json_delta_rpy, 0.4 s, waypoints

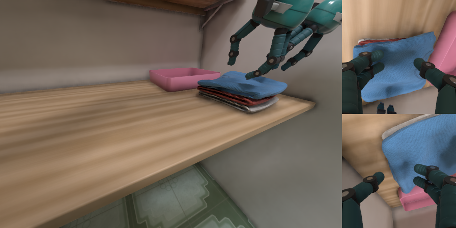R 583 -315 919, 31 29 -91, -36 92 17, 48, tips 0 -33 146, 12 32 147, -12 32 146. L 524 -173 918, 37 16 -91, 73 55 40, 48, tips 0 33 145, 12 -32 146, -12 -32 147. Base. Head 2 28. Camera 189 3 950, 88 3 -47, 3 -100 0

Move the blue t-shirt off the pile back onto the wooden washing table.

{"right": {"position": {"x": -11.2, "y": -3.1, "z": -1.8}, "rotation": {"roll": 7.5, "pitch": 8.3, "yaw": -21.7}, "thumb": {"thumb_x": 0.0, "thumb_y": -0.1, "thumb_z": 0.0}, "index": {"index_x": 0.0, "index_y": 0.1, "index_z": -0.1}, "middle": {"middle_x": 0.0, "middle_y": 0.4, "middle_z": 0.0}}, "left": {"position": {"x": -18.5, "y": -17.0, "z": -1.8}, "rotation": {"roll": 1.4, "pitch": -1.6, "yaw": 0.0}, "grip": 0.39, "thumb": {"thumb_x": 0.0, "thumb_y": 0.4, "thumb_z": -0.1}, "index": {"index_x": 0.0, "index_y": -0.1, "index_z": -0.1}, "middle": {"middle_x": 0.0, "middle_y": -0.1, "middle_z": -0.1}}, "base": {"forward": 0.0, "left": 0.1, "turn_left": 0.0}, "head": {"pan": -0.1, "tilt": 0.0}}
